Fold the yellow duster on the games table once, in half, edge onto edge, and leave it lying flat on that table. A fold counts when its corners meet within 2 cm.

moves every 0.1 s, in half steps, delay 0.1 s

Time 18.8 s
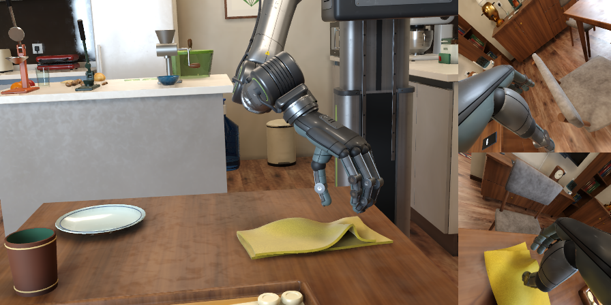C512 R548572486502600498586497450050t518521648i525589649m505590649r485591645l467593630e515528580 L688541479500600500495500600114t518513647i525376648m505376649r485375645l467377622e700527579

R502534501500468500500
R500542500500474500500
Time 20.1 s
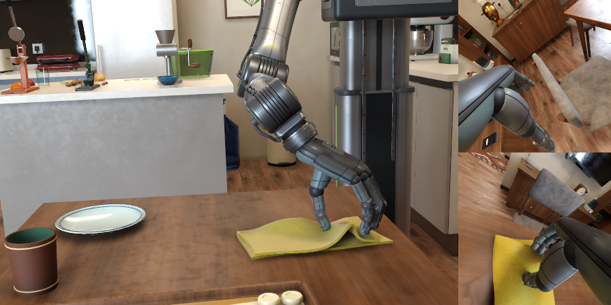C512 R548583486503600499596497473050t518521648i525589649m505590649r485591645l467593630e518524573 L688541479500600500495500600114t518513647i525376648m505376649r485375645l467377622e700527579

R501512503
R501512503
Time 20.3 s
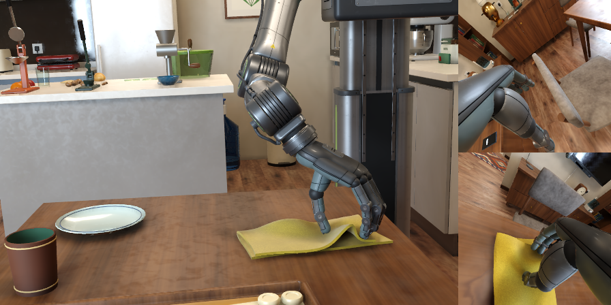C512 R548584486503600499596497473050t518521648i525589649m505590649r485591645l467593630e518524573 L688541479500600500495500600114t518513647i525376648m505376649r485375645l467377622e700527579

R501496503
Rm500499500
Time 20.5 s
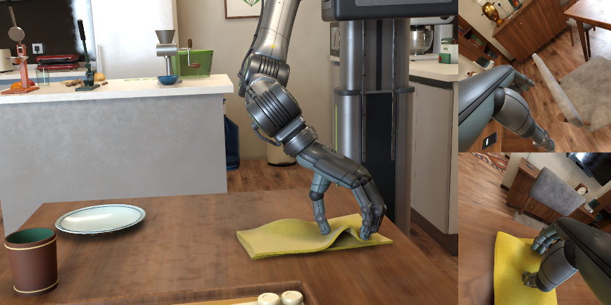C512 R548584486503600499596497473050t518521648i525589649m505590649r485591645l467593630e519524573 L688541479500600500495500600114t518513647i525376648m505376649r485375645l467377622e700527579

Rt500501501
hold
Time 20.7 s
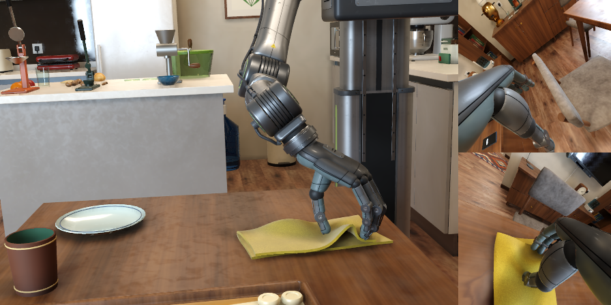C512 R548584486503600499596497473050t518521648i525589649m505590649r485591645l467593630e519524573 L688541479500600500495500600114t518513647i525376648m505376649r485375645l467377622e700527579

Ri500501500
hold
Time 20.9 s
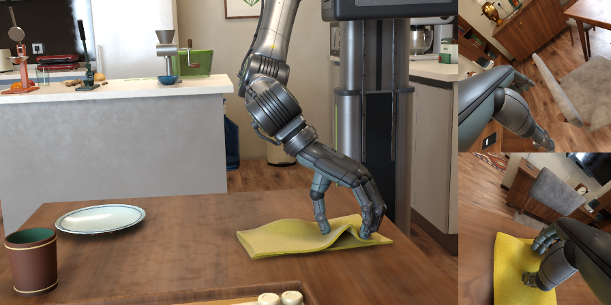C512 R548584486503600499596497473050t518521649i525589649m505590649r485591645l467593630e519524573 L688541479500600500495500600114t518513647i525376648m505376649r485375645l467377622e700527579

R501500503i500502500m500501499r500501500l500501500
R504500502500496500500t500496499i500505500m500505499r500504500l500505500
R506500501500494500500t500491499i500508500m500510499r500508500l500508500
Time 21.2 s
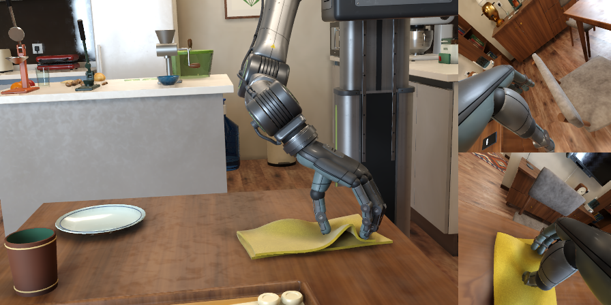C512 R548584486503600499596497473050t518522649i525590649m505590649r485591645l467593630e519524573 L688541479500600500495500600114t518513647i525376648m505376649r485375645l467377622e700527579

R508500502500494500500t500486499i500511500m500511500r500510500l501509500
R510500503500494500500t500484499i500511500m500509501r500509500
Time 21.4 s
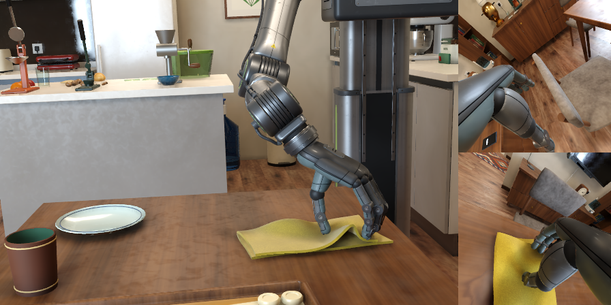C512 R549584486503600499597497475057t518519648i525594649m505594648r485595645l467597630e519524572 L688541479500600500495500600114t518513647i525376648m505376649r485375645l467377622e700527579

R510500503499492502500t500486499i500506500
R510500503499492502500t500489499
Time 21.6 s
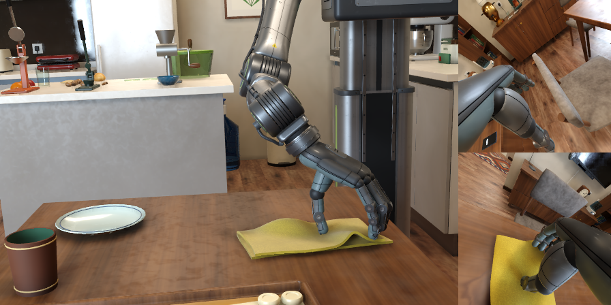C512 R550584486503600499597497476072t518511648i525601649m505601649r485601645l467603630e520524572 L688541479500600500495500600114t518513647i525376648m505376649r485375645l467377622e700527579

R508498502500492500500t500494500
R507498504500494500500
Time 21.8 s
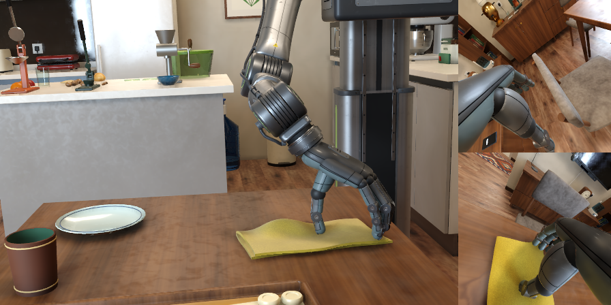C512 R550584486502600499598498479081t518504647i525603649m505602649r485603645l468603630e520524571 L688541479500600500495500600114t518513647i525376648m505376649r485375645l467377622e700527579

R507498504500494500500t500504501i500498500m500499500r500498500
R507498504t500511501i500495500m500498500r500494500l500497500
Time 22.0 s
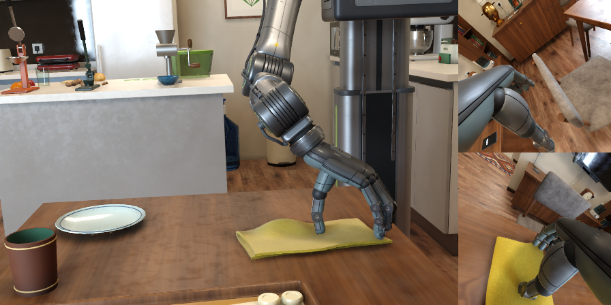C512 R551584486502600499598497481083t518502647i525603649m505603649r485603645l468603630e521523570 L688541479500600500495500600114t518513647i525376648m505376649r485375645l467377622e700527579

R505498503500496500500t500517501i500493500m500496500l500496500
Ri500493500m500496499r500495500l500496500
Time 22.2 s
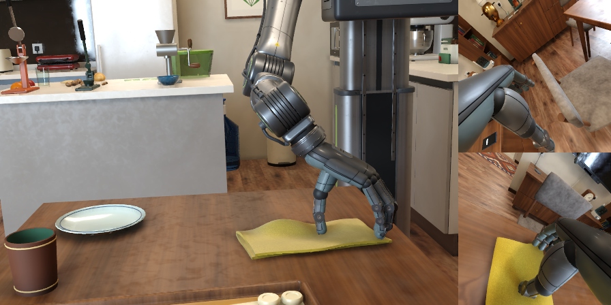C512 R551584486502600499598498482079t518505648i525601649m505602649r485601645l468602630e521523570 L688541479500600500495500600114t518513647i525376648m505376649r485375645l467377622e700527579

Rt500508500m500496500r500495500l500495500
R502498501500500500500i500496500m500495500r500493500l500494500
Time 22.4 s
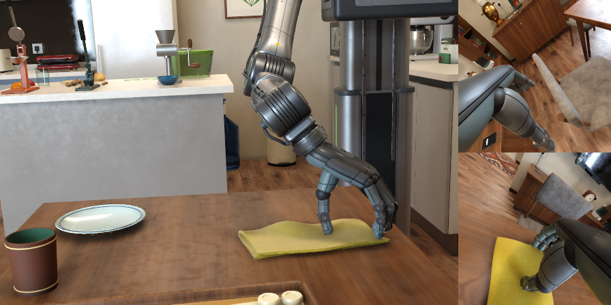C512 R552584486502600499598498483065t518515648i525597649m505599649r485597645l468599630e522523570 L688541479500600500495500600114t518513647i525376648m505376649r485375645l467377622e700527579

Rr500494500l500494500
Rt500501500i500497500m500496500r500495500l500495500
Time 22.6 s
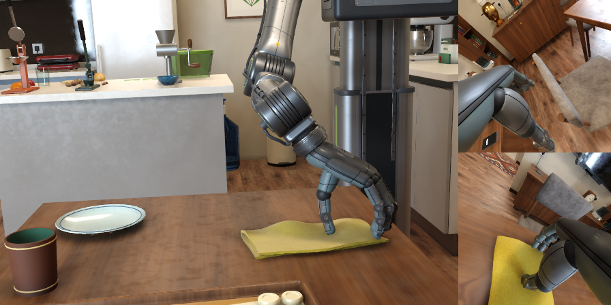C512 R552584486502600499599498483061t518516648i525595649m505597649r485594645l468596630e522523570 L688541479500600500495500600114t518513647i525376648m505376649r485375645l467377622e700527579

R501494503r500496500
R501482503m500498500l500497500
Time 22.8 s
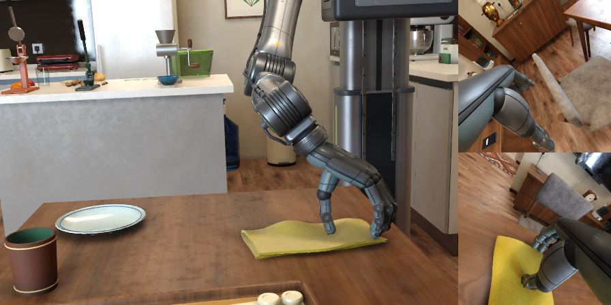C512 R552584486502600499599498483059t518517648i525593649m505594649r485590645l468592630e522523570 L688541479500600500495500600114t518513647i525376648m505376649r485375645l467377622e700527579

R500468504m500498500r500498500
R499454506i500499500m500498500r500498500l500498500
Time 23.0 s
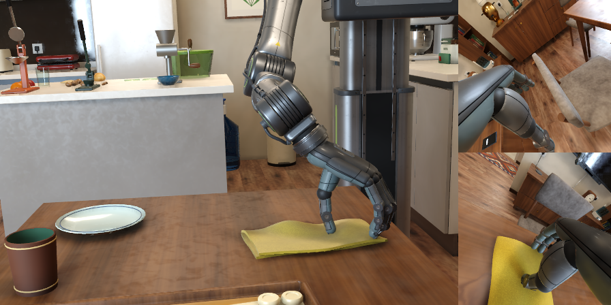C512 R552583486502600499599498483058t518517648i525592649m505593649r485588645l468590630e522523570 L688541479500600500495500600114t518513647i525376648m505376649r485375645l467377622e700527579

R497440514t500498500i500505500m500504500r500510500l500510500
R495428524t500494500i500508500m500508500r500514500l500513500
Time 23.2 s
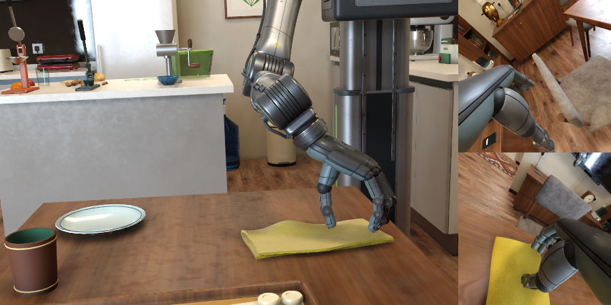C512 R552580486502600499599498483056t518517648i525592649m505592649r485587645l468589630e521523570 L688541479500600500495500600114t518513647i525376648m505376649r485375645l467377622e700527579

R497444523t500491500i500511500m500511500r500514500l500515500
R499468515r500508500
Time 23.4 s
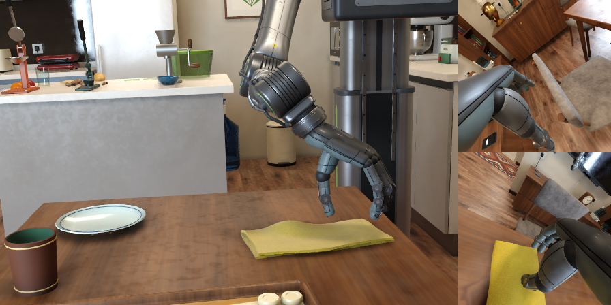C512 R552574488502600499598498483062t518515648i525596649m505596649r485595645l467598630e519524572 L688541479500600500495500600114t518513647i525376648m505376649r485375645l467377622e700527579

hold
hold
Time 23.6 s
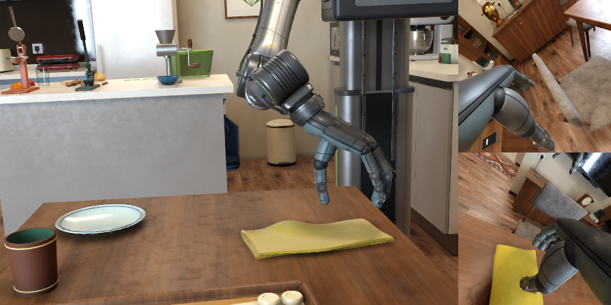C512 R551571489502600498598498483075t518509648i525602649m505602649r485602645l467606630e517524573 L688541479500600500495500600114t518513647i525376648m505376649r485375645l467377622e700527579

hold
R481498511503512499500
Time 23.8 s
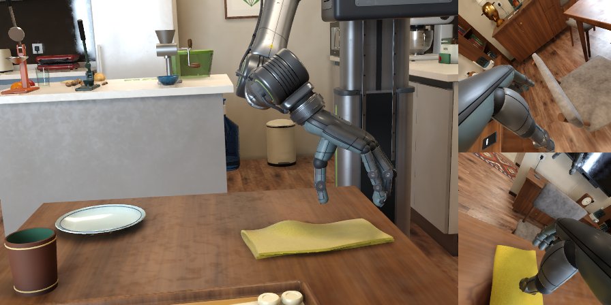C512 R551571489502600499598498483077t518508648i525603649m505603649r485603645l467606630e517524573 L688541479500600500495500600114t518513647i525376648m505376649r485375645l467377622e700527579

R460498518505524498500
R443498525505536498500
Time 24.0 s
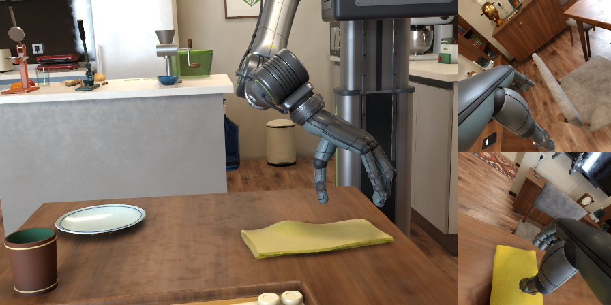C512 R551571490502600499598498481077t518508648i525603649m505603649r485603645l467606630e517524573 L688541479500600500495500600114t518513647i525376648m505376649r485375645l467377622e700527579

R438498525506542496500
R437500527505544498500
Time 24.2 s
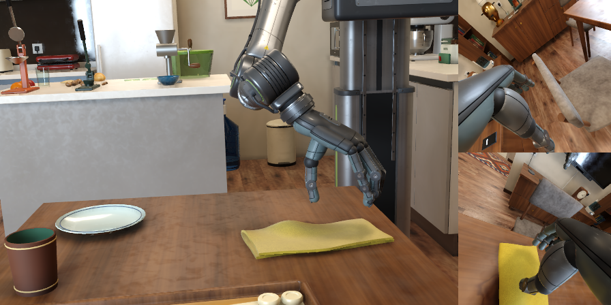C512 R546571491503600501596498472077t518508648i525603649m505603649r485603645l467606630e513525577 L688541479500600500495500600114t518513647i525376648m505376649r485375645l467377622e700527579

R439502527506546496500
R444502527505546498500
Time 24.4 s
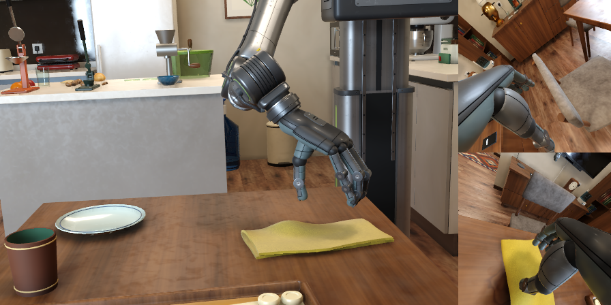C512 R541571494504600503591498460077t518508648i525603649m505603649r485603645l467606630e508526582 L688541479500600500495500600114t518513647i525376648m505376649r485375645l467377622e700527579

R448502527505546498500
R452502528505544498500
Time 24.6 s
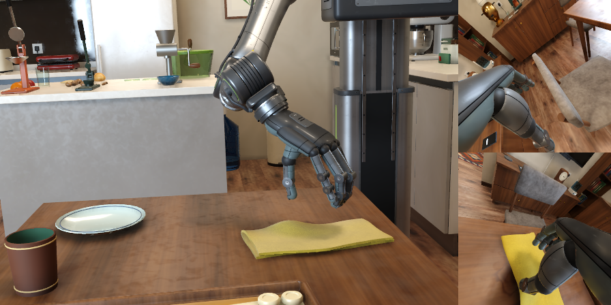C512 R536571496505600504585498447077t518508648i525603649m505603649r485603645l467606630e503527587 L688541479500600500495500600114t518513647i525376648m505376649r485375645l467377622e700527579

R454504528505544498500
R459504528503546499500
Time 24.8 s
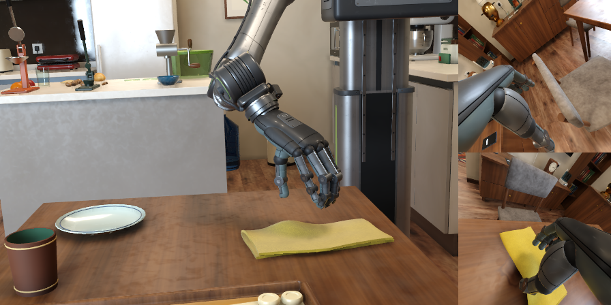C512 R531571498506600505577499436077t518508648i525603649m505603649r485603645l467606630e500528592 L688541479500600500495500600114t518513647i525376648m505376649r485375645l467377622e700527579

R463506528503546499500
R466506528503546499500
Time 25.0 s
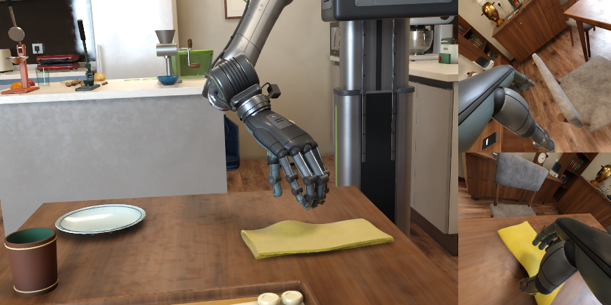C512 R528572500507600505568499427077t518508648i525603649m505603649r485603645l467606630e497529597 L688541479500600500495500600114t518513647i525376648m505376649r485375645l467377622e700527579

R470506528501544498500
R476510526500540500500
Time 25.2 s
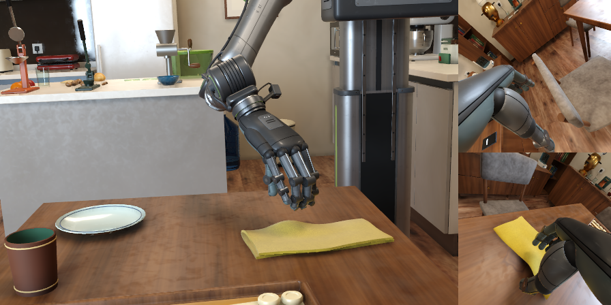C512 R525573502508600505557500418077t518508648i525603649m505603649r485603645l467606630e495529602 L688541479500600500495500600114t518513647i525376648m505376649r485375645l467377622e700527579

R481516524500536500500
R486522520499530502500
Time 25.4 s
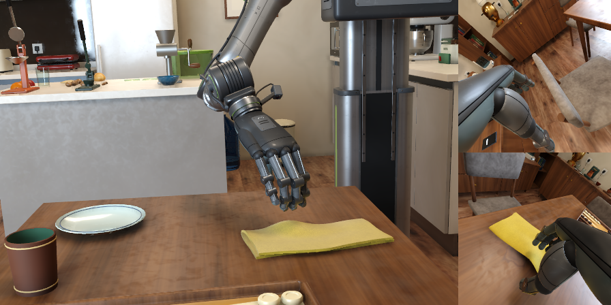C512 R522573504509599504546499411077t518508648i525603649m505603649r485603645l467606630e494530607 L688541479500600500495500600114t518513647i525376648m505376649r485375645l467377622e700527579

R492524516499524502500
R495528513
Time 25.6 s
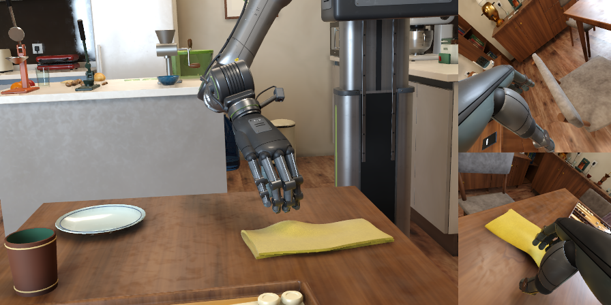C512 R521575506510599504537500407077t518508648i525603649m505603649r485603645l467606630e494532611 L688541479500600500495500600114t518513647i525376648m505376649r485375645l467377622e700527579

R497528514
R497528514500502500500
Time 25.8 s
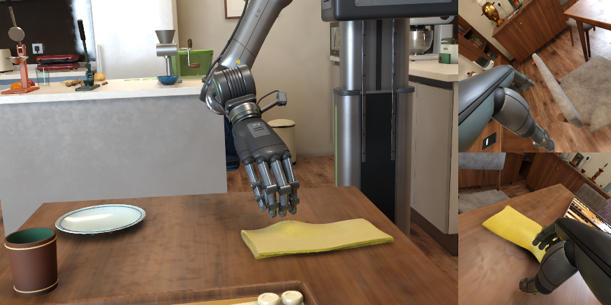C512 R520578507510600503532500405077t518508648i525603649m505603649r485603645l467606630e495533613 L688541479500600500495500600114t518513647i525376648m505376649r485375645l467377622e700527579

R498524513
R499518511
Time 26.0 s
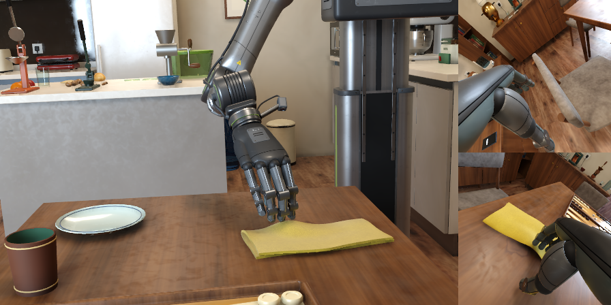C512 R520580508510600503532500405077t518508648i525603649m505603649r485603645l467606630e496534614 L688541479500600500495500600114t518513647i525376648m505376649r485375645l467377622e700527579

R500512509
R501506507
